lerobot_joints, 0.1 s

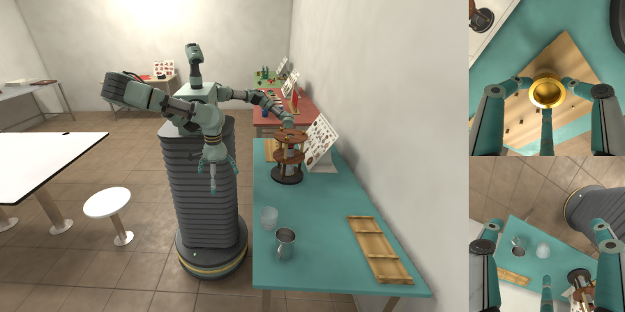R joints 39 133 -48 138 -89 78 80, 172 -471 376, 0 0 -100, 0 100 0, 142, tips 0 -82 147, 71 41 147, -71 41 147. L joints 74 39 -106 68 -113 72 -90, 555 318 54, 0 0 -100, -20 -98 0, 53, tips 0 35 146, 30 -17 146, -30 -17 146. Torso joints 412. Base. Camera 303 -1150 867, -8 86 -50, 100 7 -4
{"right_j1.pos": 38.6, "right_j2.pos": 133.5, "right_j3.pos": -47.9, "right_j4.pos": 137.6, "right_j5.pos": -89.2, "right_j6.pos": 78.4, "right_j7.pos": 79.9, "right_grip.pos": 100, "right_thumb_x.pos": 0.0, "right_thumb_y.pos": -81.8, "right_thumb_z.pos": 146.7, "right_index_x.pos": 70.7, "right_index_y.pos": 40.8, "right_index_z.pos": 146.7, "right_middle_x.pos": -70.7, "right_middle_y.pos": 40.8, "right_middle_z.pos": 146.7, "left_j1.pos": 74.2, "left_j2.pos": 38.5, "left_j3.pos": -106.1, "left_j4.pos": 68.2, "left_j5.pos": -112.7, "left_j6.pos": 72.2, "left_j7.pos": -89.5, "left_grip.pos": 37, "left_thumb_x.pos": 0.0, "left_thumb_y.pos": 34.8, "left_thumb_z.pos": 146.0, "left_index_x.pos": 29.6, "left_index_y.pos": -17.2, "left_index_z.pos": 145.8, "left_middle_x.pos": -30.0, "left_middle_y.pos": -17.1, "left_middle_z.pos": 145.8, "t1.pos": 412.2, "forward.pos": 0.0, "left.pos": 0.0, "turn_left.pos": 0.0}

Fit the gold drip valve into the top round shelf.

{"right_j1.pos": 38.6, "right_j2.pos": 133.5, "right_j3.pos": -48.0, "right_j4.pos": 137.6, "right_j5.pos": -89.2, "right_j6.pos": 78.4, "right_j7.pos": 79.9, "right_grip.pos": 100, "right_thumb_x.pos": 0.0, "right_thumb_y.pos": -81.8, "right_thumb_z.pos": 146.7, "right_index_x.pos": 70.7, "right_index_y.pos": 40.8, "right_index_z.pos": 146.8, "right_middle_x.pos": -70.7, "right_middle_y.pos": 40.8, "right_middle_z.pos": 146.7, "left_j1.pos": 77.0, "left_j2.pos": 40.0, "left_j3.pos": -106.6, "left_j4.pos": 71.5, "left_j5.pos": -113.0, "left_j6.pos": 74.4, "left_j7.pos": -88.9, "left_grip.pos": 27, "left_thumb_x.pos": 0.0, "left_thumb_y.pos": 17.1, "left_thumb_z.pos": 140.1, "left_index_x.pos": 9.6, "left_index_y.pos": -4.2, "left_index_z.pos": 136.8, "left_middle_x.pos": -9.7, "left_middle_y.pos": -5.6, "left_middle_z.pos": 137.5, "t1.pos": 412.2, "forward.pos": 0.0, "left.pos": -0.1, "turn_left.pos": 0.0}
